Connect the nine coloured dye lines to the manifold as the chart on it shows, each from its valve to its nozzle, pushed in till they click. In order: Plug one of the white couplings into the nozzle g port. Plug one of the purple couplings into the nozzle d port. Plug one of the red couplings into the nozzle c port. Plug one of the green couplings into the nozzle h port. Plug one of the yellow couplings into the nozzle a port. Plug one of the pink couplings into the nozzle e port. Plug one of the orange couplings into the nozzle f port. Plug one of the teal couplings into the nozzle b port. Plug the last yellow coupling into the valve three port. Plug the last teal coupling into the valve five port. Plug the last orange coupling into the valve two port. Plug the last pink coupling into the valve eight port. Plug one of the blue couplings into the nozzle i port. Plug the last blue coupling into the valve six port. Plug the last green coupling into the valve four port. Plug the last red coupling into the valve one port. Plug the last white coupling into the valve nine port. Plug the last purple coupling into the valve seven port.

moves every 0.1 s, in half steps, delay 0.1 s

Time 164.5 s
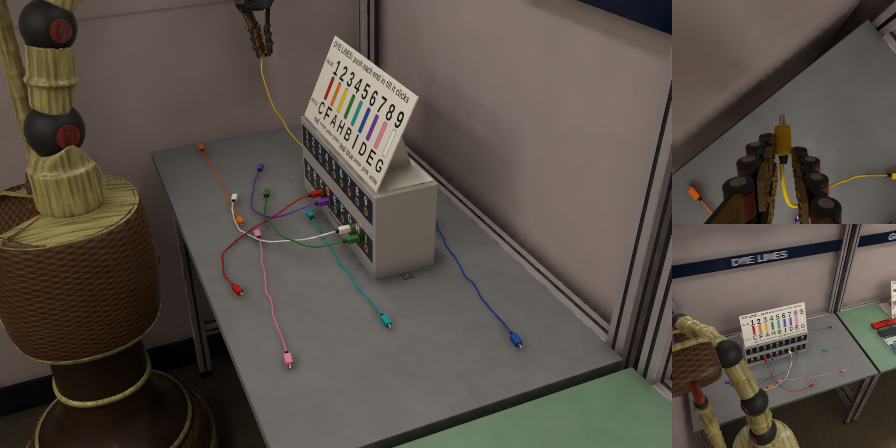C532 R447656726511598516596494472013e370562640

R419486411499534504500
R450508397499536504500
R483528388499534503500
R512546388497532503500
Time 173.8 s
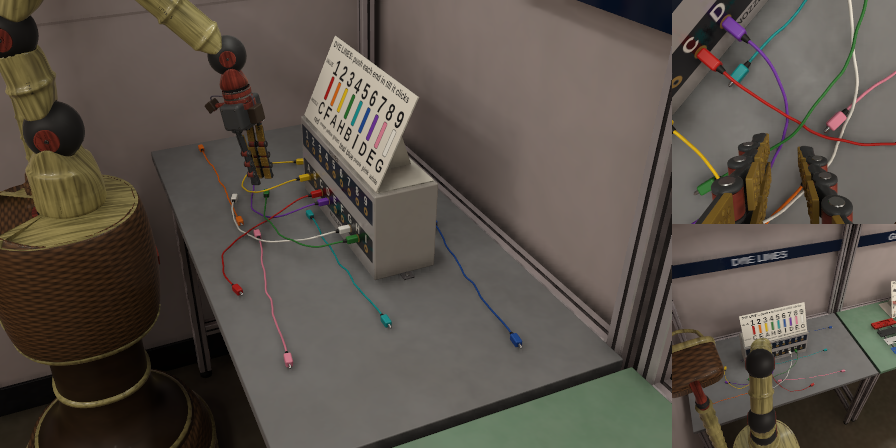C532 R452693611517598492451501413024e360559611

R466498438499564503500
R464498438499564503500
R467496440499564503500
R468496443499558503500
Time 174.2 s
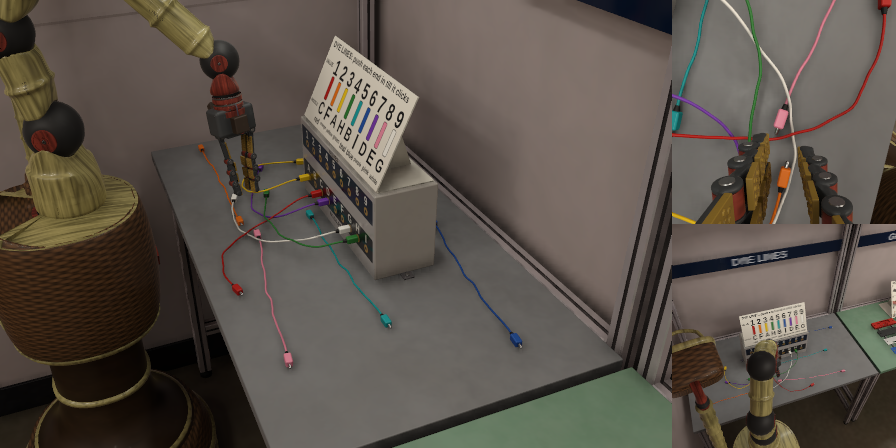C532 R445693598510599486417501444024e357559609

R473498452498550501500
R480498467498534501500
R490498484498516501500
hold
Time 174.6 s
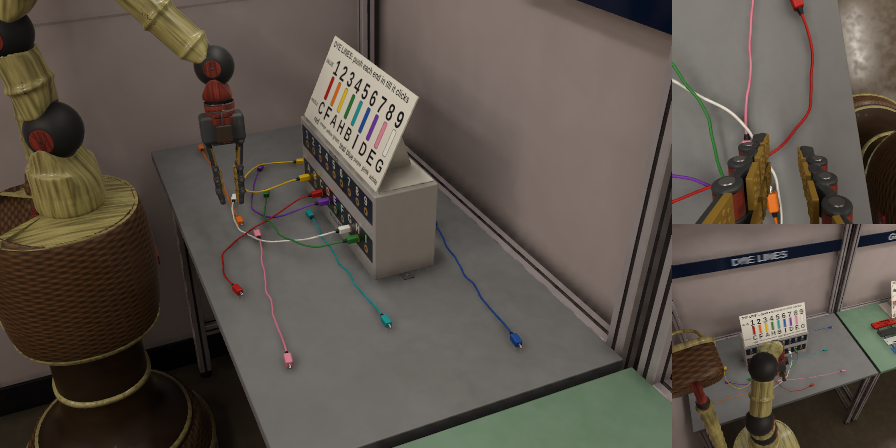C532 R440693588504599484403500476024e356559608

hold
hold
B500498500
B500492500
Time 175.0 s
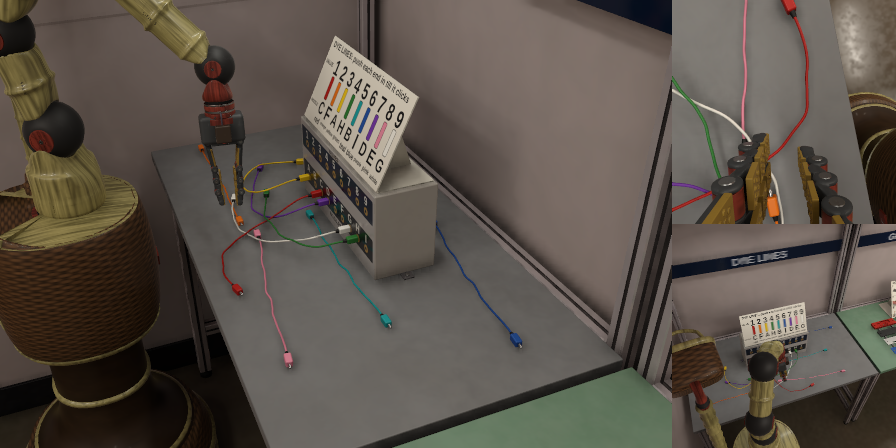C532 R440693587504598483402500478024e356559608

B500483500
B500474500
B499466500
B499458500
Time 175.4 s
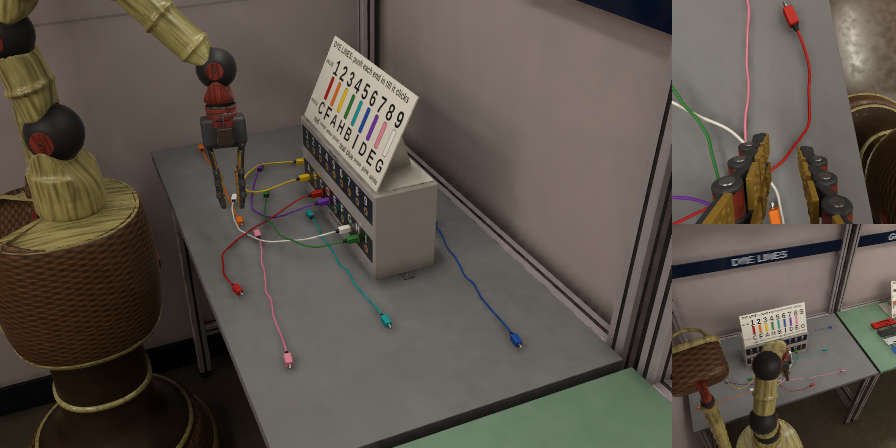C532 R442693582504598483402500478024e359559602

B499451500
B499445500
B499440500
B499436500
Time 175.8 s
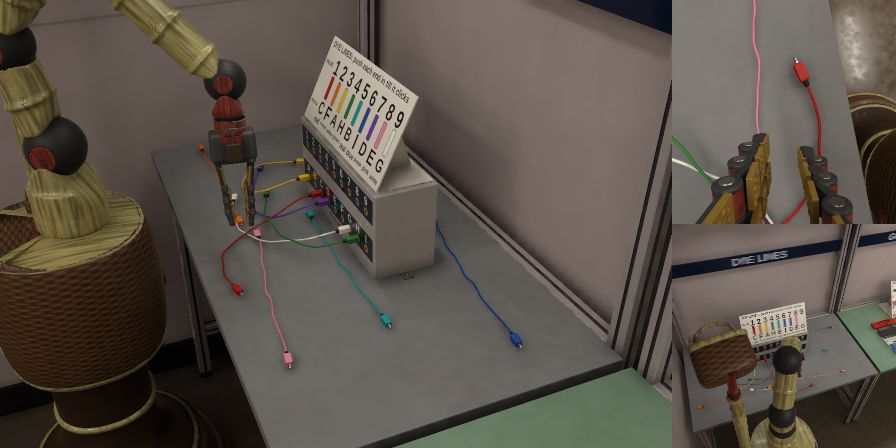C532 R449693563504598483402500478024e366559583

B499434500
B499433500
B499433500
B499435500
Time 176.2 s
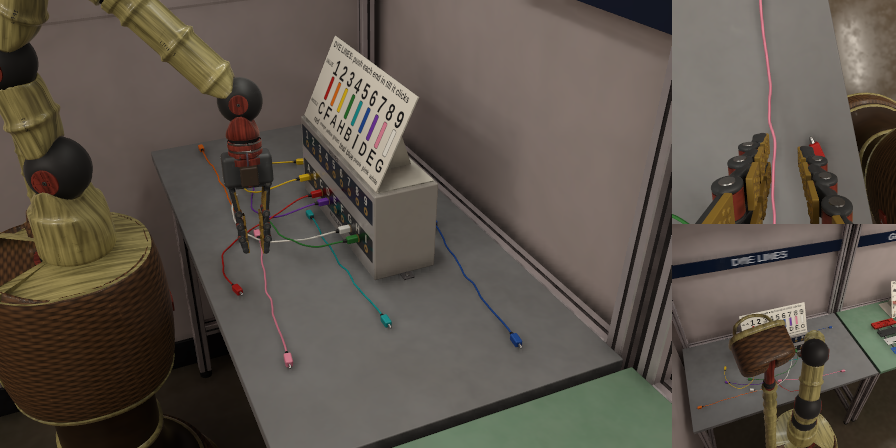C532 R459693537504598483402500478024e376559557

B499438500
B499441500
B499446500
B499453500
